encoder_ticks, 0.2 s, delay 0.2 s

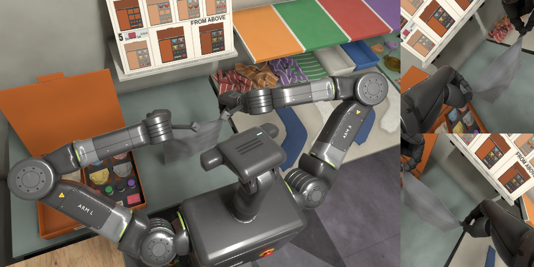R joints 141 46 -106 133 -91 72 -103, 371 -115 1079, 0 0 -100, 98 20 0, 0, tips 11 42 124, 18 51 125, 6 45 62, -10 43 56, -22 42 51. L joints 127 46 -93 133 85 -78 75, 371 101 1072, 0 0 -100, -96 27 0, 0, tips 15 -39 122, 17 -54 124, 7 -45 63, -10 -43 56, -22 -42 51. Torso joints 251. Base. Camera -114 215 1901, 46 -23 -86, -34 -94 7
3651,2570,837,3562,1016,2864,878,0,11,42,124,18,51,125,6,45,62,-10,43,56,-22,42,51,3498,2570,985,3560,3015,1161,2897,0,15,-39,122,17,-54,124,7,-45,63,-10,-43,56,-22,-42,51,251,0,0,2048

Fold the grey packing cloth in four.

3615,2559,790,3578,932,2840,929,0,17,55,120,19,38,120,6,45,63,-10,43,56,-21,41,52,3443,2566,943,3579,2921,1180,2943,0,16,-45,121,18,-48,122,7,-45,63,-10,-42,56,-21,-41,52,251,0,0,2048
